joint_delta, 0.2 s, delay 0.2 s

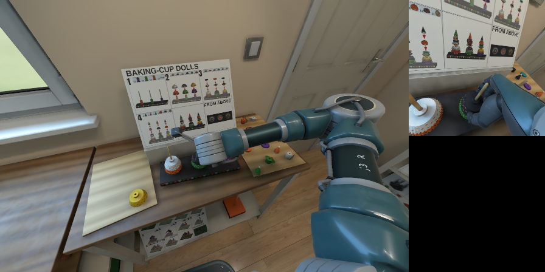R joints 100 47 -106 134 -132 87 -49, 476 -92 846, 17 26 -95, 82 -57 0, 32, tips 14 14 124, 15 78 126, 6 44 67, -10 42 59, -21 40 54. Torso joints 555. Base. Head -14 43. Camera 133 -24 1282, 71 -18 -69, -25 -97 0

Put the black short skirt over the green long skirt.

R499500499500499500500498t500500500i500499500m500500500r500500501l500499500 B500500500
